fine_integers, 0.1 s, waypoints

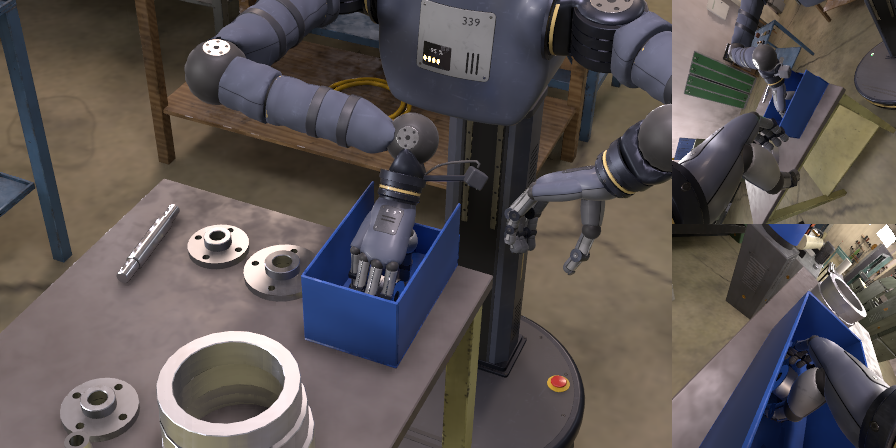R 493 65 31, 0 0 -100, 100 4 0, 75, tips 15 1 124, 22 91 126, 3 92 126, -13 92 122, -27 90 109. L 529 290 213, 32 -10 -94, 30 95 0, 47, tips 15 -16 124, 21 -78 125, 4 -78 125, -12 -78 122, -28 -80 110. Camera 1562 545 1075, -70 -37 -62, -45 89 -2
49315,6543,3099,-21741,-22653,16,7529,1463,142,12418,2182,9150,12580,345,9191,12552,-1259,9191,12167,-2685,9018,10877,52888,29033,21289,4227,27663,-735,4693,1509,-1572,12419,2100,-7774,12534,400,-7757,12500,-1223,-7774,12186,-2760,-8042,10961

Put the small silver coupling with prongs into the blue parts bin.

49301,6519,3136,-21744,-22649,18,7647,1464,129,12409,2178,9184,12574,354,9233,12559,-1252,9269,12167,-2740,9329,10733,52910,28993,21272,4096,27681,-720,4590,1563,-1551,12404,2095,-7689,12542,416,-7724,12498,-1221,-7791,12188,-2744,-7971,10962
